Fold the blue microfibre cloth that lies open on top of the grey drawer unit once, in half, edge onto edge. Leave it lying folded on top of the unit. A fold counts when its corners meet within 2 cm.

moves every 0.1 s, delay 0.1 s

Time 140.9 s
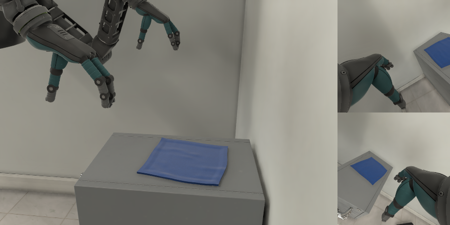C519 R452539385500600500599500488096t515488623i521606624m504606625r487607622e348525359 L483531494500600500401500512096t515512623i521394624m504394625r487393622e419546547

hold
B502500494
B507500480
B513500461
B519500445
B522501436
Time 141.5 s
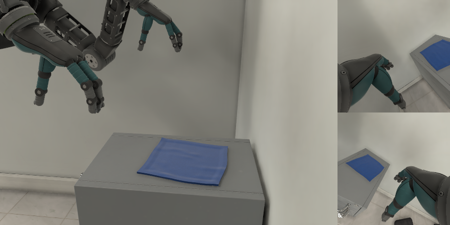C519 R447539377500600500598500481096t515488623i521606624m504606625r487607622e344525359 L485531484500600500402500519096t515512623i521394624m504394625r487393622e424546543

B521502436
B517503446
B512502463
B506501483
hold
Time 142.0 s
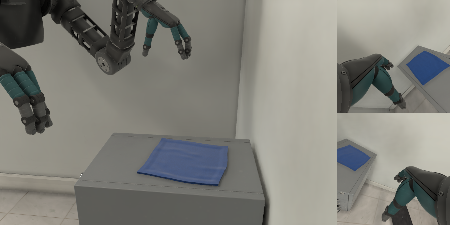C519 R433539359500600500593500463096t515488623i521606624m504606625r487607622e326525360 L490531457500600500407500537096t515512623i521394624m504394625r487393622e441546525

hold
hold
hold
hold
hold
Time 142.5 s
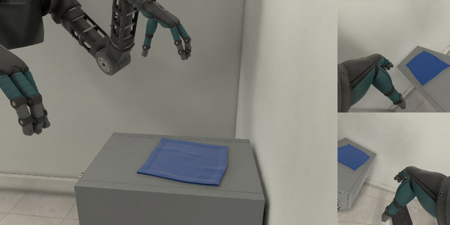C519 R433539360500600500593500463096t515488623i521606624m504606625r487607622e326525360 L490531457500600500407500537096t515512623i521394624m504394625r487393622e441546525

hold
hold
R510504509500499500500t500511501i500489501m500488500r500488500 L500507494t500489501i500511501m500512500r500512500e502500504
R522508518501498499500 L500514487499501500500e505499508
R533512527502496499500t500514501i500487500m500488500r500489500 L501521482498501500500t500486501i500513500m500512500r500511500e507498512
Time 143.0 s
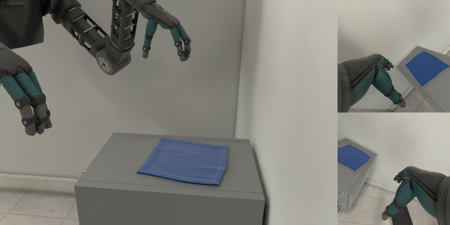C519 R435540362500600500593500464090t515494624i521598626m504600625r488600622e327526360 L489533455500600500407500537090t515506624i521402626m504400625r488400622e441546525

R539514532502495499500t500512500i500489500m500488500r500489500 L502525479497501500500t500488500i500511500m500512500r500512500e508497513
R542516535502495498500t500512500i500488500m500488500r500488500 L501530478t500488500i500512500m500512500r500512500e508496514
R543518535502495498500t500512500i500488500m500488500r500488500 L500533478497501501500t500488500i500512500m500512500r500512500e508495513
R542520534502495498500t500511500i500488500m500488500r500488500 L500533479497501501500t500489500i500512500m500512500r500512500e509494513
R542522533502495498500t500510500i500490500m500489500r500489500 L501534481497501500500t500490500i500510500m500511500r500511500e509494512
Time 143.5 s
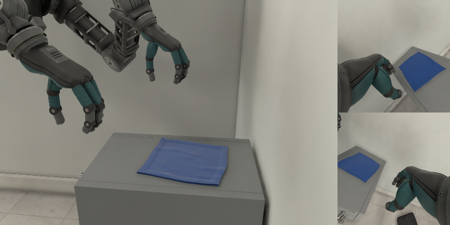C519 R454548378502600504596499472053t515513625i521580625m504581625r488582622e346535364 L490546445499600496408501538053t515487625i521420625m504419625r488418622e445544531

R540525534502495498500t500508500i500495500m500495500r500495500 L501534484497501500500t500492500i500505500m500505500r500505500e505497510
R539528534502495498500t500502500i500497500m500496500r500496500 L500535486497501500500t500498500i500503500m500504500r500504500e498504506
R536532533502495498500t500499500i500499500m500499500 L499538488497501500500t500501500i500501500m500501500e493510504
R533535530502495499500t500506498i500494499m500496499 L499539490497501500500t500494498i500506499m500504499
R527535525501496499500t500501500i500499500m500499500 L500535493497501500500t500499500i500501500m500501500
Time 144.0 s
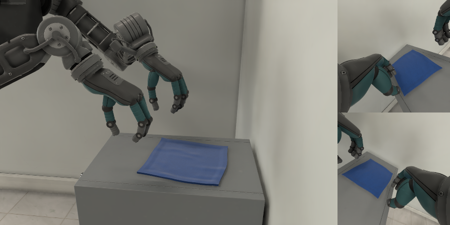C519 R474562395504600508598498480037t515520625i521572625m504572625r488572622e363544375 L491564437499600492408502540037t515480625i521428625m504428625r488428622e446544535

R522534519501496498500t500508499i500496500m500498500 L500530495498501500500t500492499i500504500m500502500
R515529513501497498500t500499501i500502501m500501501 L499523497498501500500t500501501i500498501m500499501
R509522507501498499500i500502500m500501500 L499517498i500498500m500499500
R504512503 L500509499
Rt500498500 L500503499
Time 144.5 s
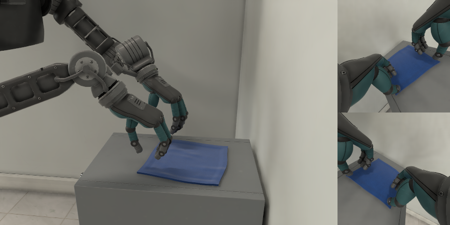C519 R482576403504599510599497486032t515524624i521570625m504571625r488572622e369549382 L490577435499599489409503541032t515476624i521430625m504429625r488428622e443549536

Lt500501500
hold
hold
R500514500 L500513501
R500526499 L501524501
R499527500 L500526501
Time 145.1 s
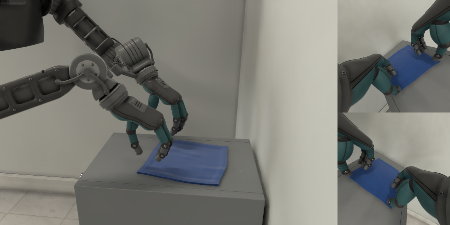C519 R483577403505599510599496486034t515522624i521571625m504571625r488572622e369549383 L490578435499599489409504541034t515478625i521429625m504429625r488428622e442550536

R499516501 L500516500
R500507500 L501508500
R500503499
hold
Lm500498501
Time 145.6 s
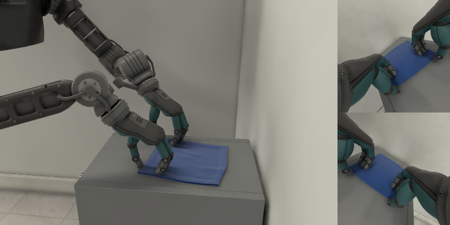C519 R483585403505599510599496486034t515522624i521571625m504570625r488572622e368551384 L491585435499599489409504541034t515479625i521429625m504430624r488429622e440551537

Lr500499500
Rt500505500i500495500m500496501r500495500 Lt500494500i500504500m500503501r500505500
hold
Rt500505500i500495500m500496500r500494500 Lt500494500i500505500m500504501r500505500
Rt500505500i500495500m500495500r500494500 Lt500495500i500505500m500504500r500505500
Rt500504500i500495500m500495500r500494500 Lt500495500i500505500m500504500r500505500
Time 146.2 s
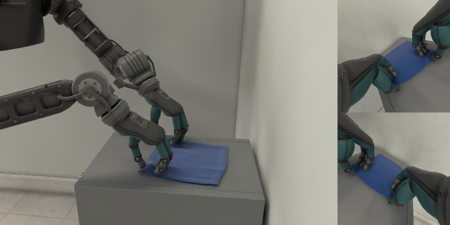C519 R483585403505599510599496486024t515527624i521566625m504567625r488566622e368551384 L491585435500599489409504541024t515473625i521433625m504433625r488434622e440551537

Rt500504500i500495500r500494500 Lt500495500i500505500m500504500r500505500
Rt500504500i500495500m500496500r500494500 Lt500495500i500505500m500504501r500506500
Rt500504500i500495500m500496500r500494500 Lt500495500i500505500m500503501r500505500
Rt500505500i500495500m500496500r500494500 Lt500495500i500505500m500504501r500506500
Rt500505500i500494500m500496501r500494500 Lt500494500i500506500m500504501r500506500
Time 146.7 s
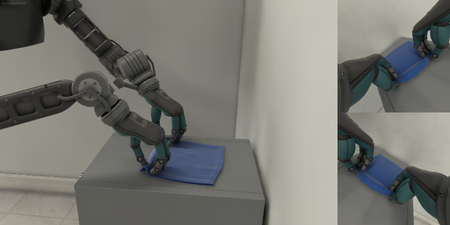C519 R483585403505599510599496486010t515534624i521558626m504559625r488557622e368551384 L491585435500599489409504541010t515465625i521441626m504440625r488441622e440551537

Rt500505500i500494500m500496501r500494499 Lt500494500i500506500m500504501r500506500
Rt499505500i500494500m500496501r500494499 Lt500494499i500507499m500504500r500506499
Rt499507500i500493499m500495500r500495500 Lt500492499i500507499m500505500r500506499
R497502500t500508499i500492498m500494500 L497504502t499494499i500508498m500505500r500505500
R498498500t500504499m500494500r500498500 L498500501t500493498i499505499m500501500
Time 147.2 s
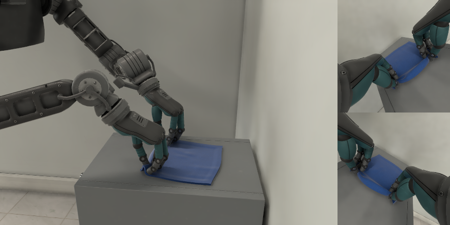C519 R483585403506599510599496486003t515536626i522553627m504554626r487548622e368551384 L491585435500599489409504541002t516463626i522446627m504445626r488451621e440551537

R499493499t500507498i499495499m500498499 L499495501t500485495i499509497m500503498
R502487499t501515495i499492497m500497497 L502489500t501478492i498512495m500505497
R506482498t501522493i498489496m500496497 L506482498t502477491i499514494m500506497
R511478496t502525491i498486494m500493496 L511478496
R513479495 L512478496
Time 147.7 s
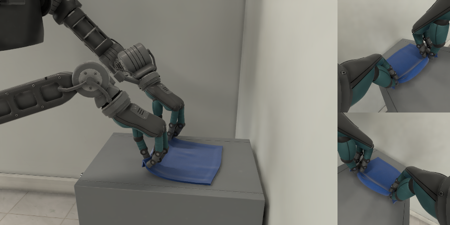C519 R484579403505599510599497486001t515537626i521552626m504553626r487547622e370550384 L492580434499599489409504541000t515461625i522446626m504445625r488453622e441550535

R509485497 L508486498i497513495
L503495500
hold
R499501500
hold
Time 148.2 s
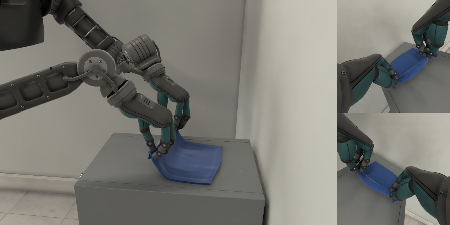C519 R487574402505599510599497486000t515538626i521553626m504553626r487547622e374548384 L495575434499599489409503541000t514460625i521447626m504446625r488453622e443547533

R503499498 L503498499
R511492496500500499500 L512491497e507491497
R521486493500501498500 L523484494499501499500e511484492
R532489489 L536487490499501498500
R537500487499501498500 L542498487499501498500
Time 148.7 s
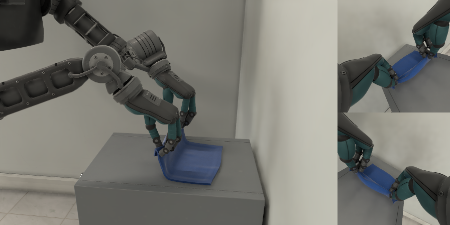C519 R493571400506599510599495485000t515538626i521553626m504553626r487547622e377546384 L501571432499599488409504541000t514460625i521447626m504446625r488453622e446544532

R534517489499501498500 L538516488499501498500
R526528492499501497500 L529529491499501497500
R515530495 L517532495
R508523497 L509525497
R504512498 L504513498499500499500
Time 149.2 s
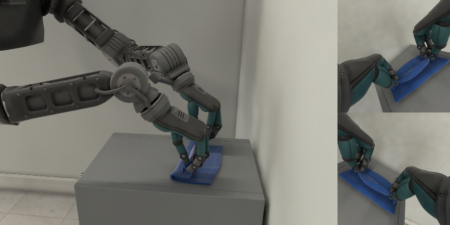C519 R506580396509599509598492484000t515538626i521553626m504553626r487547622e387543391 L516581427502599487410507543000t514460625i521447626m504446625r488453622e447539523

R502505498500500499500
R500501499 L500501500
hold
hold
R500500499m501494497 L501500500t503479492
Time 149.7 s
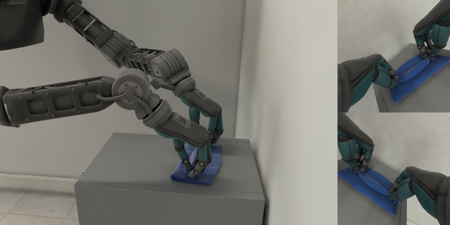C519 R507582396510599509598491484000t515538626i521553626m504553626r487547622e388543392 L516583427503599487410508542000t514460625i521447626m504446625r488453622e446539522

R501499499t501513495i499494498m500501499r499508501 L503499499t502489496i499505498m500498499r499493501
R504497499t500491499i500513501m500515500r499519502 L505498499t501510500i500485501m500484501r499481502
R506495498t500475499i500525500m500526500r498535501 L506495498t501527499i500473499m500475500r498467500
R508488498t500471499i500527499m500522500r501524499 L507489498t501531500i500476499m500480500r500474500
R507481499t500479499i500520498m500517499r502512498 L506480497t500522499i500482498m500486499r502486498
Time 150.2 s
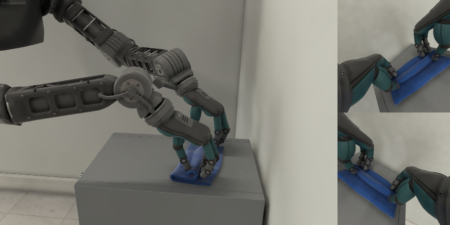C519 R509581395510599509598491484033t515524625i521570627m504572626r486573624e389542392 L518581426503599487410508542034t515476625i521428627m504426626r486428623e447538521

R503468500t500492499r502507498 L503469500t500509499i500493499r502493499
R496459500t500498500i500503499 L497459502t500502500r501496499
R484454500m500501500r500504500 L486455508e509496515
R472456501 L475457513
R465465503 L469466518
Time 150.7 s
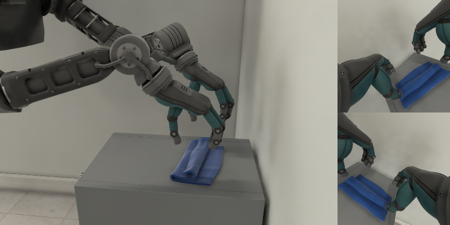C519 R506563395511599509598491484059t515510624i521584625m504584625r488584622e390539389 L516564428503599486410509542058t515490624i521417625m504417625r488416622e450534523

R464476504 L469475518
R476488502 L479487512
L492495505
hold
hold
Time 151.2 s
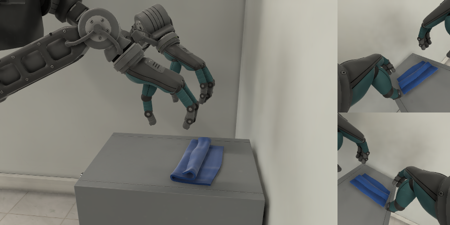C519 R495554395510599509598491484059t515510624i521584625m504584625r488584622e382540382 L506555434503599486410509542058t515490625i521417625m504417625r488416622e450538531

R500500501
R494505504t500489500i500511500m500511500r500512500 L493504500t500511500i500488500m500488500r500488500
R487512509500500501500t500478499i500522499m500523500r500520500e489506496 L484512500501500501500t500522498i500477499m500477500r500480500
R482522513500500502500 L476521500t500520498m500479500r500483500
R480528515r500510499 L473528501501500502500r500490499
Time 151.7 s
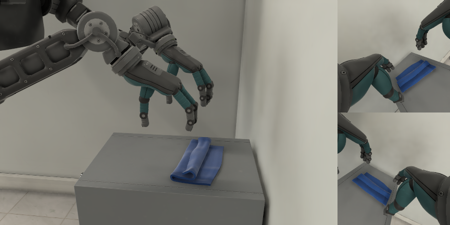C519 R492557398510599509598492484091t514494624i521600625m504600626r488599622e380541382 L503557434502599487410508542090t515505624i521399625m504400626r488401622e450539532

R482533514501500502500r500505500 L476532501501500502500r500495499
R486537510501500502500r500503500 L482535501501500502500
R491538506500500502500 L488535499501500502500r500498500e492511505
R497535503500500502500 L494532499501500502500
R503529501 L501526498
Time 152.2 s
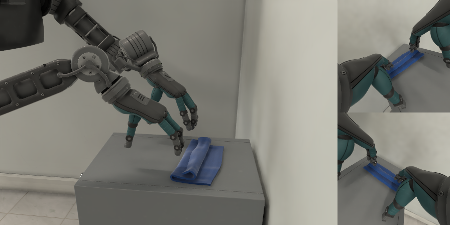C519 R484574403506599509599495484096t515488623i521605624m504606625r488607622e371548383 L493574433499599489410504542096t515512623i521394624m504394625r488393621e444547535

R509523499 L508522498
R513515496 L514515496
R517507494 L517508495
R519502493 L520502493
R520500494 L521500493
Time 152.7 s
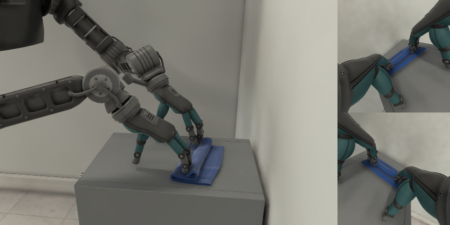C519 R490583401505599510599496484096t515488623i521605624m504606625r488607622e374549386 L498582432498599489410503543096t515512623i521394624m504394625r488393621e443547533

R516500495 L517500495
hold
L502500500
hold
hold
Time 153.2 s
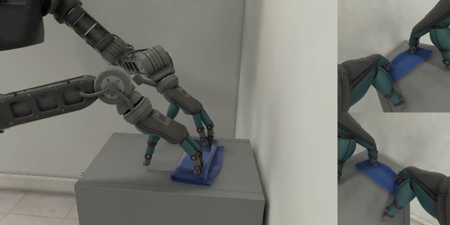C519 R495583400505599510599496484096t515488623i521605624m504606625r488607622e379548388 L504582430499599489410503543096t515512623i521394624m504394625r488393621e445544529

R501499499
R505498498 L505499498
R509497497 L509497497
R512494496 L512493496
R512490496 L513490496
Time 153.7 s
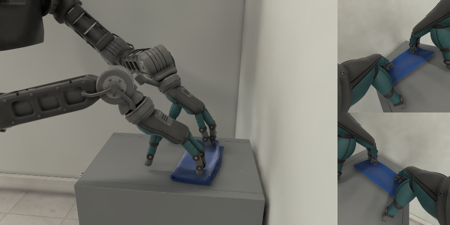C519 R497582399505599510599496484096t515488623i521605624m504606625r488607622e380547388 L506581430499599489410503543096t515512623i521394624m504394625r488393621e445543528

R510484497 L511484497
R507477497 L507478499
R502468498 L501469500
R496461499 L497462503e509489504
R486458499 L489458508
